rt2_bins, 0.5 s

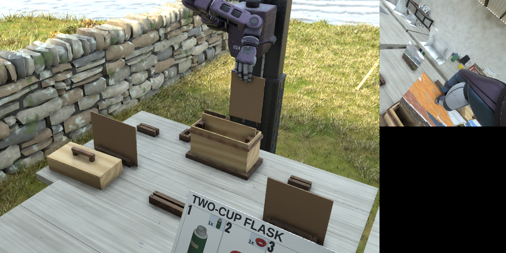R 453 169 363, 9 4 -100, 98 20 9, 0, tips 13 32 104, 18 43 106, 6 41 105, -11 38 102, -22 38 91. Base. Camera 1672 655 893, -75 -45 -49, -52 86 1

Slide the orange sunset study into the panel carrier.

0 129 126 108 127 128 125 255 128 128 128 128 128 128 128 128 128 128 128 128 128 128 128 128 128 128
